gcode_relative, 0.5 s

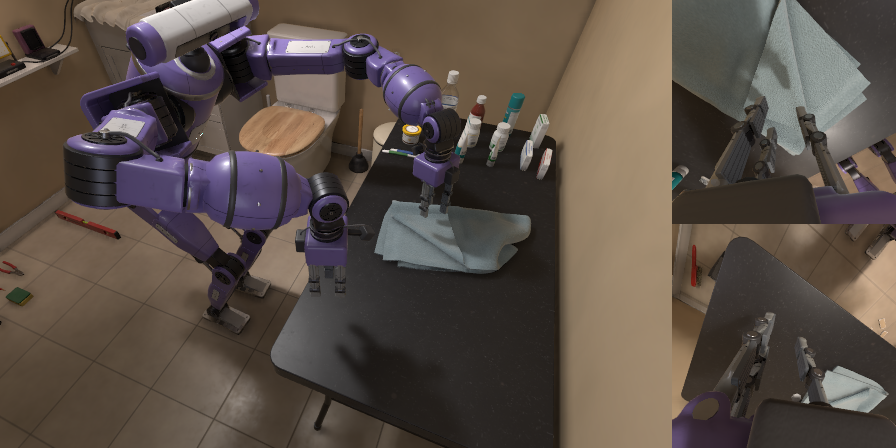R 611 -290 141, 0 0 -100, -34 94 0, 38. L 766 68 107, 8 -2 -100, -47 -88 -2, 38. Camera 811 -735 833, -26 64 -72, 93 38 0

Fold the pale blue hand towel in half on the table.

T2 G91 G1 X-32.6 Y-64.8 Z-11.7 A-1.8 B3.2 C18.2 S38.0
